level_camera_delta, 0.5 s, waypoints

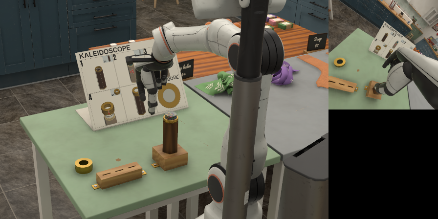R -41 804 1577, 1 100 -1, -33 1 94, 46, tips 21 20 177, 21 113 178, 9 62 105, -14 57 94, -30 55 85. Camera 1043, 1 47 88, 100 -2 0

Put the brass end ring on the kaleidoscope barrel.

R323589470501531501505t500496500i500504500m500499500r500500500l500500500
